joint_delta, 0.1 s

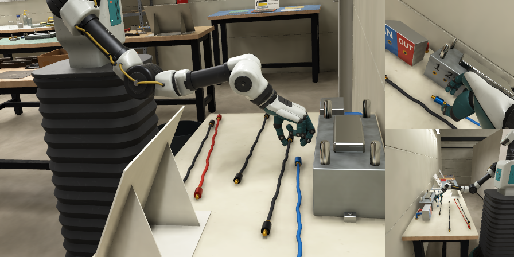R joints 38 8 63 21 -63 -8, 650 -262 73, 4 16 -99, 99 8 6, 31, tips 15 24 124, 24 69 126, 6 70 125, -10 40 66, -21 39 60. Torso joints 447. Base. Camera 757 -1555 521, -27 92 -29, 96 26 -9

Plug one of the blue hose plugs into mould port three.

R522495395509581469500t500500500m500500500r500500500l500500500 B500500500
